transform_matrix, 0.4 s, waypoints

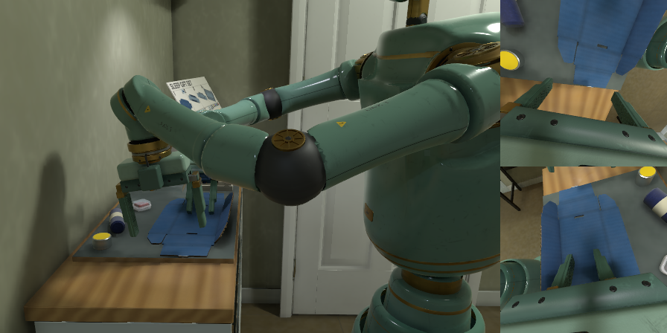R 521 -8 28, 1 66 -75, 100 -1 1, 36. L 558 169 66, -17 0 -99, -99 2 17, 110. Base. Camera 424 818 349, -1 -96 -26, -100 1 1
right matrix: 0.001 1.000 0.013 0.521 0.753 -0.010 0.658 -0.008 0.658 0.009 -0.753 0.028; gripper: 0.036
left matrix: -0.024 -0.986 -0.166 0.558 -1.000 0.024 0.002 0.169 0.002 0.166 -0.986 0.066; gripper: 0.110
base: 0.000 0.000 0.000

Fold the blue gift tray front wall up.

right matrix: 0.000 1.000 0.007 0.519 0.767 -0.004 0.642 -0.007 0.642 0.005 -0.767 0.012; gripper: 0.037
left matrix: -0.024 -0.970 -0.241 0.572 -1.000 0.023 0.003 0.201 0.003 0.241 -0.971 0.052
